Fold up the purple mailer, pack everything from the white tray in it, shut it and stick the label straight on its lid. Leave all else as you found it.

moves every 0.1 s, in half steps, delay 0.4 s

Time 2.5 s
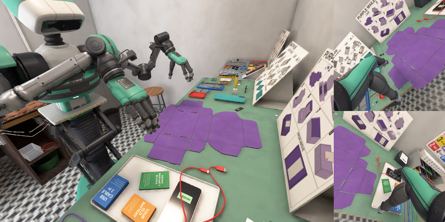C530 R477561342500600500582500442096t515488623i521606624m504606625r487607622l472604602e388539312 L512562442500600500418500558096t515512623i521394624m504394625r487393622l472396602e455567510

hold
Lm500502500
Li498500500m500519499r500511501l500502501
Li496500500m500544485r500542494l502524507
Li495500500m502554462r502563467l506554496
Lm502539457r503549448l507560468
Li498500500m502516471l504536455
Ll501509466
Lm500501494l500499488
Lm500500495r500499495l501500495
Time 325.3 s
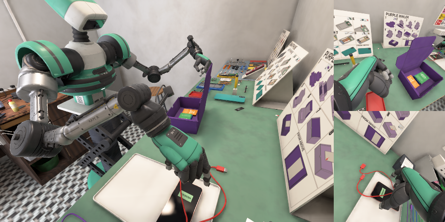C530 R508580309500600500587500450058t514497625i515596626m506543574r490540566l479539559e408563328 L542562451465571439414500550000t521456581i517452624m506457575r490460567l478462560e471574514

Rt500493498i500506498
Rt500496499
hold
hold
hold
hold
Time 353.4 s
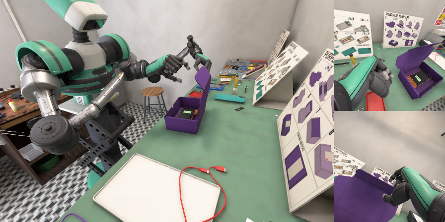C530 R514543392582556489553418480026t515520624i515578625m507543572r490539563l478539556e417564333 L542562451465571439414500550000t521456581i517452624m506457575r490460567l478462560e471574514

Lt496542540i499455500l501500500
Lt496551523i500459496
Lt498533505
Lt499516498
Lt499507498
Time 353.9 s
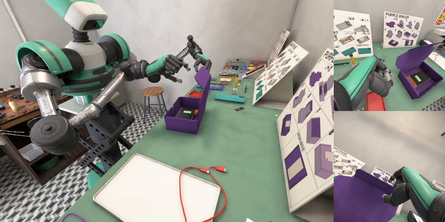C530 R514543392582556489553418480026t515519624i515575626m507544574r490540565l479539559e417564333 L542562451465571439414500550000t519459601i515435628m506457575r490460567l478462560e471574514

Li500497499
hold
R489506478513496506500t500505500i500495500 Lt500493501i500506501
R472516440536490517500t501507499i501491499m500500499 Lt500487501i500512501
R456524407553486523500t500502500i500497500m499500500 Lt500485501i500512501
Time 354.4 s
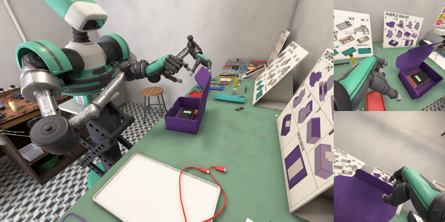C530 R514543392582556489553418480026t515519624i515575626m507544574r490540566l479539559e417564333 L542562451465571439414500550069t515510624i515397625m506457575r490460566l478462560e471574514

R450528394561486526500t500503500i500496499e361446425 Lt500488500i500511500
R455530397561484526500t500500501i500501500m500500501e357422435 L498498498t500488500i500512500
R463532402561482528500e367404450 L503500496498500502500t500487500i500512500
R483532417555480529500 L509504491495500505500t500488500i500512500
R509530435547478528500 L515506482493500509500t500490500i500512500
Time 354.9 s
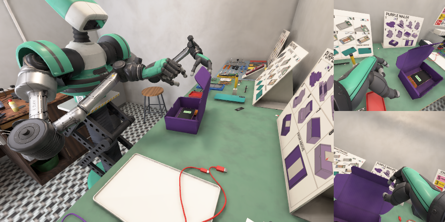C530 R509546382577564505562429468018t515524624i515569625m506544573r490540566l479539559e405562325 L542562451464570439414500550053t515499624i515407625m506457575r490460566l478462560e471574514

R533528452541474526500 L522508475490500511500t500492500i500505500
R545530462537472523500 L524510471488500513500t500498500i500504500
R555530469533472523500e565536511 L527510467486498514500t500501500i499501500
R560532474533470525500e586556522 L525510465486498516500t500496499i500508499m500500499r500500499l500499499
R566536474537466527500 L527510463486500516500t500498500i500502500
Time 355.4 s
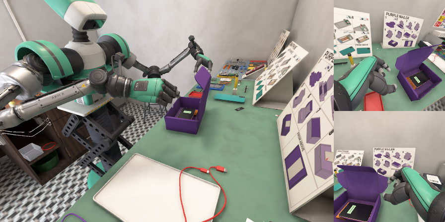C530 R502554362556567548582466453018t515524625i515570625m506544574r490540566l479539559e379544314 L543562449462568437414499550025t515481625i515426626m506457575r490460566l478462560e472574513

R568534473537464527500 L527510461486500516500t500494499i500506499
R549526484526474518500 L520508472488500513500t500501500i500498500m500499501l501500500
R521510495511488508500 L510504487t500501500
R502500498
hold
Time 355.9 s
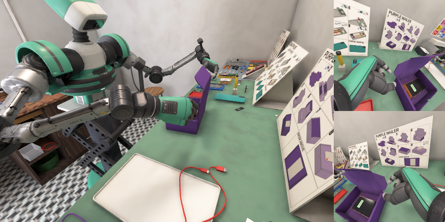C530 R514562354526556578595498470018t515524625i515570625m506544574r490540566l479539559e396552318 L549564441454554430414494551017t515476624i515432625m506457574r490460566l478461559e476572505

hold
R500502500
L500500500
R504500515500502502500 L494500485500498500500
R512498534502504502500 L488500468502496502500
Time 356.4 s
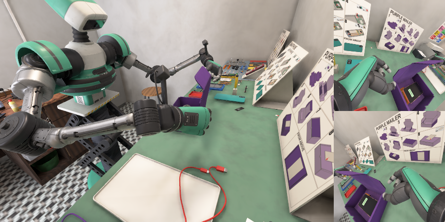C530 R520565353511548587598509482018t515524625i515570625m506544574r490540566l479539559e408555323 L552565437451548427415492551018t515476624i516430625m506456575r490460566l479461559e478571501

R516498547502506502500 L484500453502496502500
R518500545500506502500 L486498454502496502500
R514500530500504502500 L490498466500496502500
hold
L498498498
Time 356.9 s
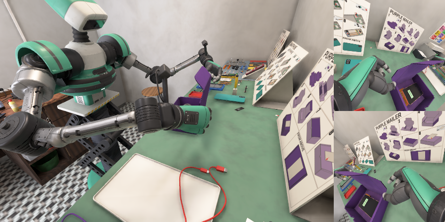C530 R521565356512548587598510481018t515524625i515570625m506544574r490540566l479539559e408555323 L551565434452548427414491550018t515476624i516430625m506456575r490460566l479461559e477572500

Rt500504499i500499500 Lt500499500i499501500
Rt500507499i500496500 Lt500496500i499504500
Rt500506500
Ri500495500 Lt500496500i500505500
Rt500503500i500495500 Lt500497500i500505500
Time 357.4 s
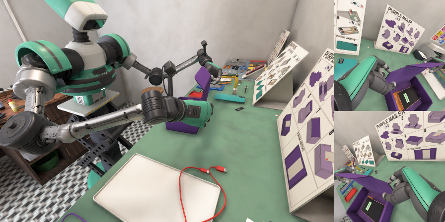C530 R524565362514548587597511478018t515524625i515570625m506544574r490540566l479539559e410556324 L549565427453548426413489548018t515476624i516430625m506456575r490460566l479461559e476574498

Rt500505500i500495500 Lt500497500i501505500
Ri500495500 Lt500497500i501505500
Rt499504500i500495500 Lt500497500i501505500
Rt499505500i500495500 Lt500497500i500505500
Rt500505500i501495500 Lt500496500i500505500
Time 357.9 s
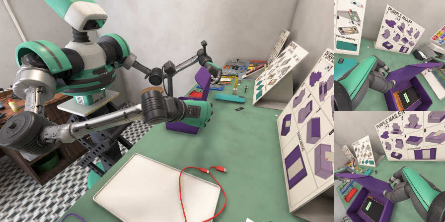C530 R524565362514548587597511478007t515531624i516563626m506544574r490540566l479539559e410556324 L549565427453548426413489548010t515471624i515437625m506456575r490460566l479461559e476574498

Rt500505500i501494500 Lt500496500i501505500
Rt500505500i500499500 Lt500496500i501506500
Rt501504498i501496498m500500499 Lt500496500i500501499
Rt501508496i501492496m500500497r500500497l500501498 Lt500496500i500500499
Ri502490497l501500497 Lt499500500i500503499
